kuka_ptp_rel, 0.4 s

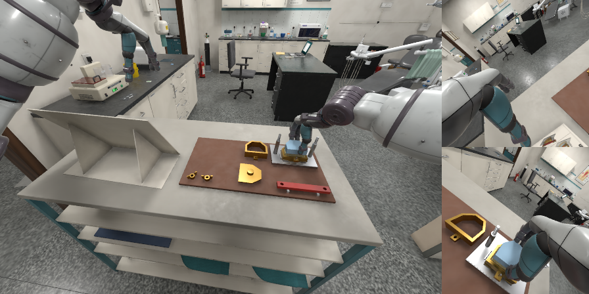R joints 119 43 -96 98 64 -56 47, 837 -118 84, -1 2 -100, 96 29 0, 60, tips 21 17 153, 29 99 154, 5 96 154. L joints 96 61 -30 100 66 -98 23, 736 460 348, 0 0 -100, -100 0 0, 119, tips 21 14 152, 30 -130 154, 6 -130 154. Torso joints 424. Camera 223 25 508, 75 22 -63, 29 -96 0

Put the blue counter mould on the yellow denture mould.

R: PTP_REL {A1 0.06, A2 -0.08, A3 -1.14, A4 -0.07, A5 -0.41, A6 0.98, A7 0.58}
R: GRIP(45.5)
